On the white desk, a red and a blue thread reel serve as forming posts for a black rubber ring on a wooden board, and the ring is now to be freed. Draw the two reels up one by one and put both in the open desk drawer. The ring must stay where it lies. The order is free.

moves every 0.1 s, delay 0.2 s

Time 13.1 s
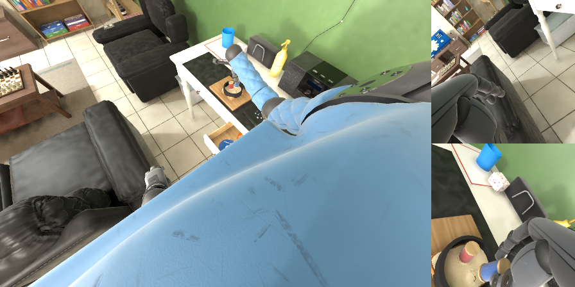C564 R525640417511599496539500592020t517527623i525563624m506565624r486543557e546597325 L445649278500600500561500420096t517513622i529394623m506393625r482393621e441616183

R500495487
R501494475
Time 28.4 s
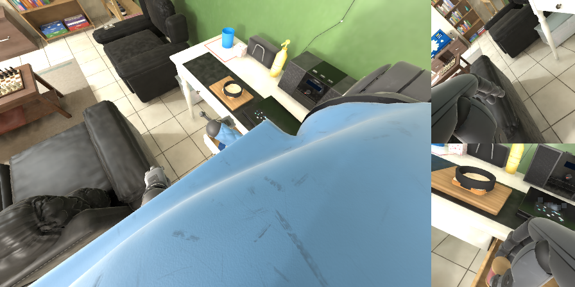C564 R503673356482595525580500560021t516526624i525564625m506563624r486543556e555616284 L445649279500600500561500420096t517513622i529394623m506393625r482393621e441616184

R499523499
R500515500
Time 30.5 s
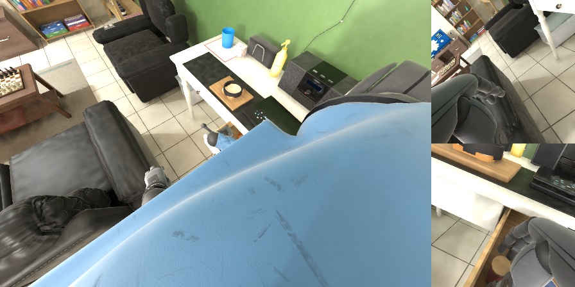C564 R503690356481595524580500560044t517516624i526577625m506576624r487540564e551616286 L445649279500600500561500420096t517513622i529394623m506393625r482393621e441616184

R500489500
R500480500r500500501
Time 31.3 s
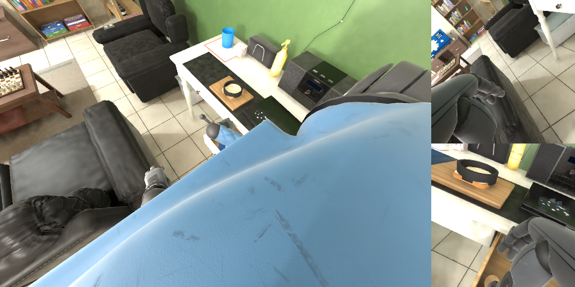C564 R503667356481595524580500560045t517516624i526577624m506577624r487540567e557615285 L445649279500600500561500420096t517513622i529394623m506393625r482393621e441616184

R500471499
R500480500
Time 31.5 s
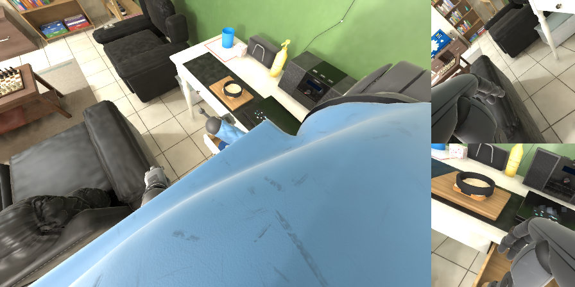C564 R503659356481595524580500560045t517516624i526577624m506577624r487540567e558615286 L445649279500600500561500420096t517513622i529394623m506393625r482393621e441616184

R500489500
hold
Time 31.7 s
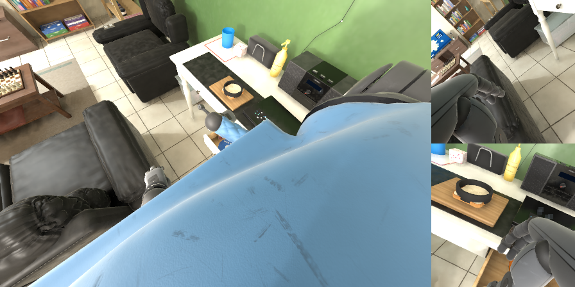C564 R503654356481595524580500560045t517516624i526577624m506577624r487540567e558615286 L445649279500600500561500420096t517513622i529394623m506393625r482393621e441616184

hold
hold
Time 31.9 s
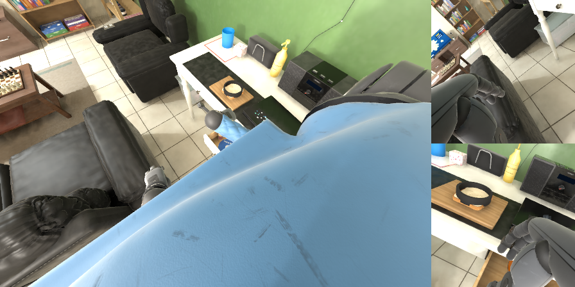C564 R503654356481595524580500560045t517516624i526577624m506577624r487540567e558615287 L445649279500600500561500420096t517513622i529394623m506393625r482393621e441616184

hold
hold
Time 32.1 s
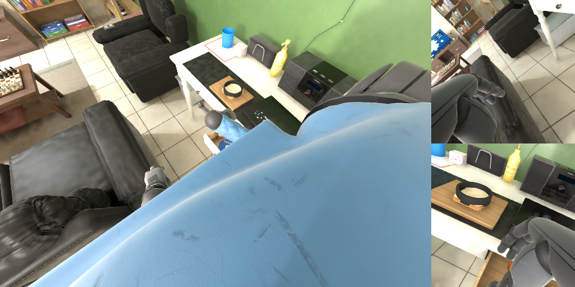C564 R503654356481595524580500560045t517516624i526577624m506577624r487540567e558615287 L445649279500600500561500420096t517513622i529394623m506393625r482393621e441616184

hold
hold
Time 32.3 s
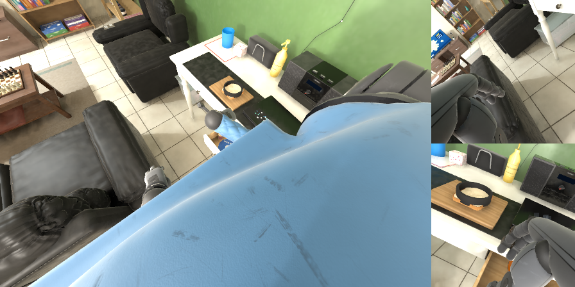C564 R503654356481595524580500560045t517516624i526577624m506577624r487540567e558615287 L445649279500600500561500420096t517513622i529394623m506393625r482393621e441616184

hold
hold
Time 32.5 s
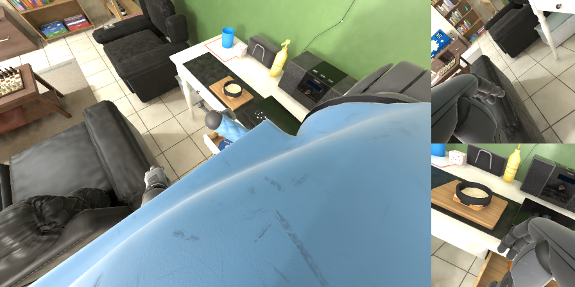C564 R503654356481595524580500560045t517516624i526577624m506577624r487540567e558615287 L445649279500600500561500420096t517513622i529394623m506393625r482393621e441616184

done
